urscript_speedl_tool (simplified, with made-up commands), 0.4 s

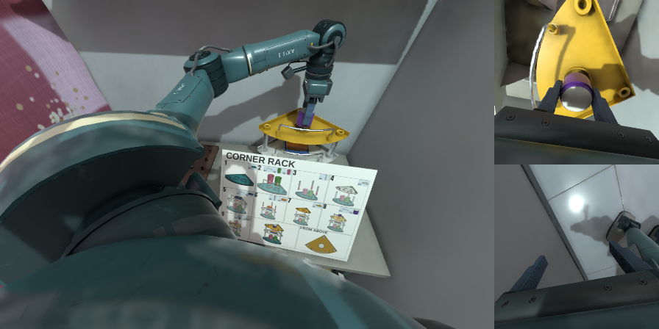R 236 944 -374, 3 100 -1, -94 3 34, 110. L 191 283 495, 0 100 0, 15 0 99, 50. Base. Head 52 46. Camera 1387, 0 72 70, 100 0 0

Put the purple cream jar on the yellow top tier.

right: speedl(in_tool([0.000, 0.000, 0.000, 0.00, 0.00, 0.00]), a=5)
right: rq_move(0)
left: speedl(in_tool([0.000, 0.004, 0.024, 0.00, 0.00, 0.00]), a=5)
left: rq_move(148)
set_base([0.000, 0.000, 0.000])
set_head([0.00, 0.00])
